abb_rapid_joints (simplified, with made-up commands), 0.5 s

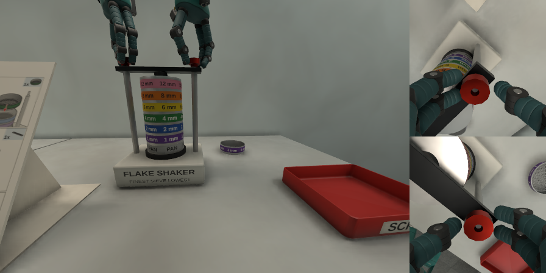R joints 140 48 -99 68 123 -94 104, 563 -104 300, 0 0 -100, 54 -84 0, 33, tips 0 -26 145, 12 25 146, -12 24 147. L joints 133 36 -85 48 112 -102 -111, 602 62 301, 0 -2 -100, 90 44 -1, 33, tips 0 26 145, 12 -24 147, -12 -24 147. Torso joints 419. Base. Head -16 14. Camera 191 -26 201, 93 -27 -25, -28 -96 0
T_ROB_R: MoveAbsJ [140.1,48.1,-98.9,68.4,122.5,-93.7,103.6], v10, fine, tool0;
T_ROB_R: g_MoveTo 32.9;
T_ROB_R: Set_thumb [0.0,-25.5,145.4];
T_ROB_R: Set_index [11.5,24.7,146.3];
T_ROB_R: Set_middle [-11.5,24.3,147.0];
T_ROB_L: MoveAbsJ [132.7,35.9,-84.5,48.5,111.6,-101.5,-111.3], v10, fine, tool0;
T_ROB_L: g_MoveTo 32.7;
T_ROB_L: Set_thumb [0.0,25.7,145.3];
T_ROB_L: Set_index [11.5,-24.2,146.9];
T_ROB_L: Set_middle [-11.5,-24.1,146.9];
Set_torso [419.4];
Set_base [0.0,0.0,0.0];
Set_head [-16.0,14.4];

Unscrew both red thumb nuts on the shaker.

T_ROB_R: MoveAbsJ [143.0,47.3,-104.6,67.9,126.5,-91.3,146.5], v50, fine, tool0;
T_ROB_R: Set_thumb [0.0,-25.4,145.4];
T_ROB_R: Set_index [11.5,23.9,146.2];
T_ROB_R: Set_middle [-11.5,24.2,146.7];
T_ROB_L: MoveAbsJ [130.8,35.5,-79.2,48.4,107.1,-103.5,-154.9], v50, fine, tool0;
T_ROB_L: g_MoveTo 32.9;
T_ROB_L: Set_thumb [0.0,25.4,145.2];
T_ROB_L: Set_index [11.5,-23.9,146.8];
T_ROB_L: Set_middle [-11.5,-23.7,146.9];
Set_base [0.0,-0.1,0.0];
Set_head [-15.9,14.4];
